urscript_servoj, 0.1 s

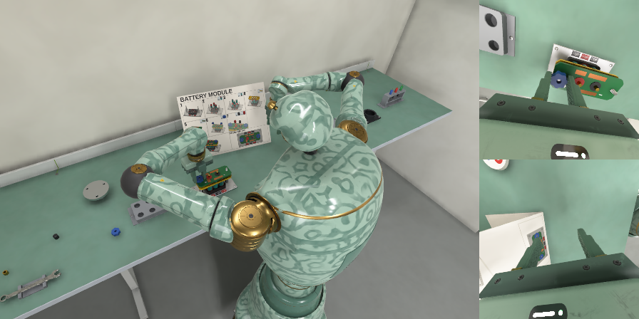R joints 117 66 -110 117 -116 101 -57, 430 -317 148, 0 0 -100, -97 25 0, 70. L joints 107 29 -107 106 121 -90 90, 458 108 103, 0 0 -100, -20 -98 0, 30. Torso joints 315. Base. Camera -181 536 966, 49 -51 -71, -70 -71 2
servoj([2.0341, 1.1442, -1.9159, 2.0344, -2.0278, 1.7705, -0.9994]) # right
rq_move(93) # right
servoj([1.8682, 0.5112, -1.8674, 1.8422, 2.1089, -1.5773, 1.5676]) # left
rq_move(186) # left
set_torso([0.315])
set_base([0.000, 0.000, 0.0000])

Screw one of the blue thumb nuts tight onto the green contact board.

servoj([2.0348, 1.1446, -1.9157, 2.0381, -2.0290, 1.7713, -0.9963]) # right
servoj([1.8034, 0.5335, -1.7852, 1.8505, 2.0981, -1.6574, 1.0916]) # left
rq_move(213) # left
set_base([0.000, 0.000, 0.0004])
